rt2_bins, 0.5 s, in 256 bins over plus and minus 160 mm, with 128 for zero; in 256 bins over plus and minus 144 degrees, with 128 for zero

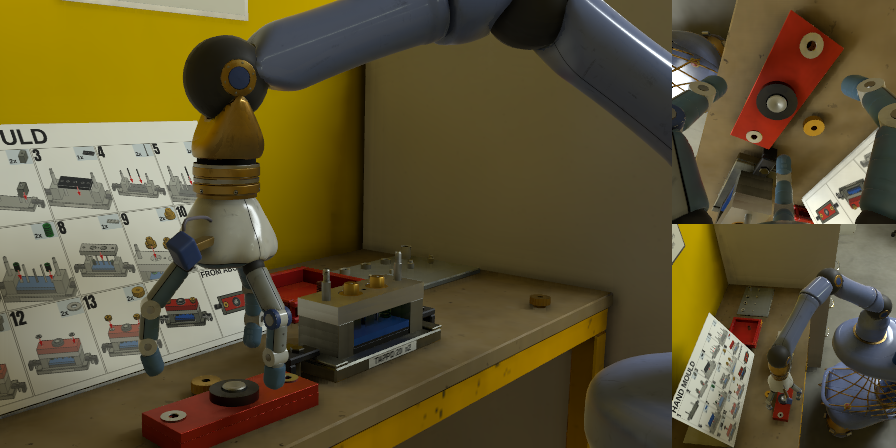R 407 431 61, 0 1 -100, 100 2 0, 113, tips 0 -65 146, 56 32 147, -56 32 147. Base. Camera -137 834 295, 70 -70 -16, -71 -71 1

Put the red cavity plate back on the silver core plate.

0 129 126 106 128 128 128 52 128 128 128 128 128 128 128 128 128 128 128 128
